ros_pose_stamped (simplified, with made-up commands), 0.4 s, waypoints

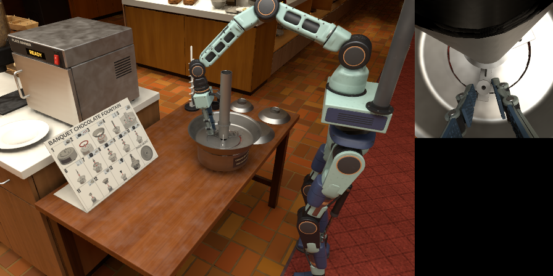R 546 87 139, -23 -2 -97, -9 100 0, 31. Base. Camera 151 1313 923, 27 -80 -54, -95 -33 1
pose: {position: {x: 0.5464, y: 0.0870, z: 0.1394}, orientation: {x: 0.042, y: -0.992, z: 0.004, w: 0.116}}
gripper: {position: 0.0313}
base: {forward: 0.0000, left: 0.0000, turn_left: 0.000}

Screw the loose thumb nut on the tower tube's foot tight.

pose: {position: {x: 0.5465, y: 0.0872, z: 0.1392}, orientation: {x: 0.042, y: -0.992, z: 0.003, w: 0.116}}
gripper: {position: 0.0163}
base: {forward: 0.0002, left: 0.0001, turn_left: 0.000}
